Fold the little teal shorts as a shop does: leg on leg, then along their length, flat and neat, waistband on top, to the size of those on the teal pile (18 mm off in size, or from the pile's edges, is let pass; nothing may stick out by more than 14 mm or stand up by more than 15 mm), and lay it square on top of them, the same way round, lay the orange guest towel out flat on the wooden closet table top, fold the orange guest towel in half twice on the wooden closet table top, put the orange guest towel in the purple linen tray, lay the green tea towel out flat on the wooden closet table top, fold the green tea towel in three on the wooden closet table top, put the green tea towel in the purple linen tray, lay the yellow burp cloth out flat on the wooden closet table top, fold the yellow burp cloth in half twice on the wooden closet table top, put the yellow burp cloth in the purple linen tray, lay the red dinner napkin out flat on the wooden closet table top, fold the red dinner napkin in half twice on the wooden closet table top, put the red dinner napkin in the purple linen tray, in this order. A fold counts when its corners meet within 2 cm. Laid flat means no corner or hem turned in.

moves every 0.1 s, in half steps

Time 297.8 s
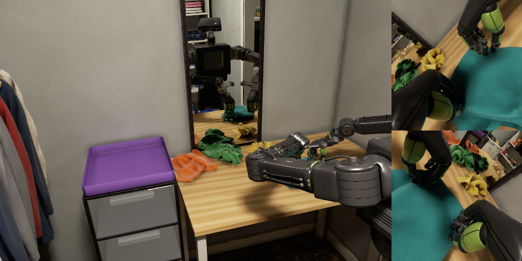C523 R633683555500600500422500562005t515536624i521557625m504557625r487558622l472560609e717617504 L601683539500600501494501400005t515464624i521444625m504443625r487442622l472440610e547627459

R502470496 L499474496i500498500
R504468495e507480500 L502470493m500499500
R508476484 L509474489
R523486461 L526486474i500501500
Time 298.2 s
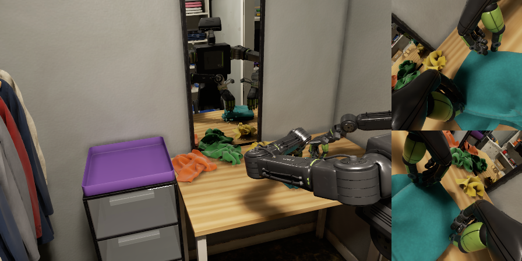C523 R634678553500600500422500562006t515536624i521557626m505558625r487558622l472560609e719614504 L602678538500600500494500400006t515463624i521442625m504442625r487442622l472440610e546624459

R535496440 L542496459i500501500
R534502441 L542500459
R524504458 L529502472
R510512480 L514512485m500501500
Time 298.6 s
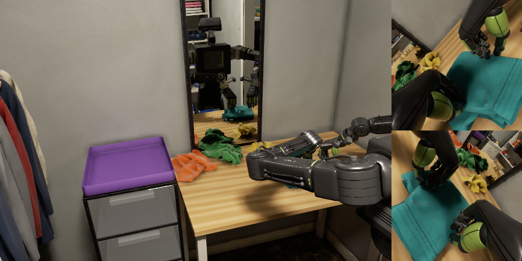C523 R641679543500600500422500562006t515536624i521557626m505558625r487558622l472560609e729614500 L610678531500600500494500400006t515463624i521443625m504442625r487442622l472440610e547626459

R501520494 L502520496
R496524498 L499524498
R497522500 L499524498
R500516497 L500518497e502504503
